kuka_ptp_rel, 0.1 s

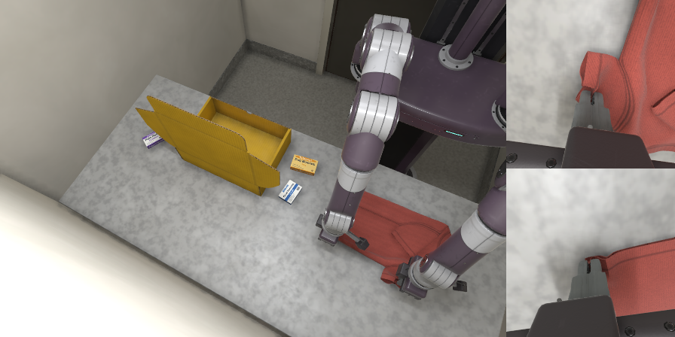R joints -10 57 21 76 0 29 99, 485 -111 21, -6 -1 -100, -100 -1 6, 2. L joints -7 69 -6 90 0 24 -82, 525 128 37, 4 -1 -100, -100 -1 -4, 2. Torso joints 809. Base. Camera 761 -132 1047, -32 -26 -91, -47 88 -8

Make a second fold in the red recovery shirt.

R: PTP_REL {A1 -0.14, A2 -1.50, A3 0.84, A4 1.59, A5 -0.73, A6 -1.93, A7 0.82}
R: GRIP(0.0)
L: PTP_REL {A1 -0.05, A2 -1.91, A3 0.57, A4 2.54, A5 0.37, A6 -2.26, A7 -0.29}
L: GRIP(5.2)
